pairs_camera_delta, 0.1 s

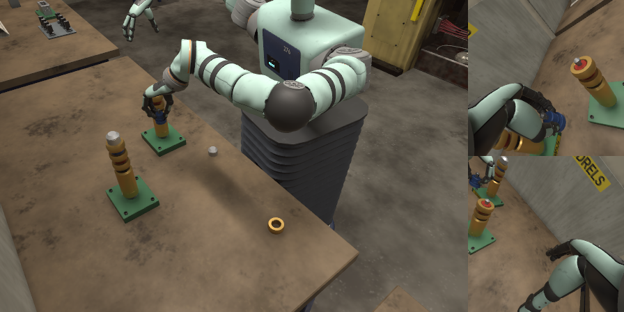R -293 -393 1064, 0 73 68, -75 45 -48, 81, tips 13 -10 103, 18 89 104, 3 89 105. L -201 -113 892, -5 73 68, 100 6 1, 13, tips 13 -26 104, 21 -50 105, 6 -52 105. Base. Camera 705, 0 -73 -68

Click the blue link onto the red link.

R: position x=+0 y=+0 z=+0 | L: position x=-10 y=-52 z=+3 rotation rx=+0.0 ry=+0.5 rz=+0.5 grip=-13 thumb thumb_x=+2 thumb_y=-23 thumb_z=-9 index index_x=-3 index_y=+13 index_z=-5 middle middle_x=-1 middle_y=+13 middle_z=-6 | base forward=+0 left=+0 turn_left=+0.0
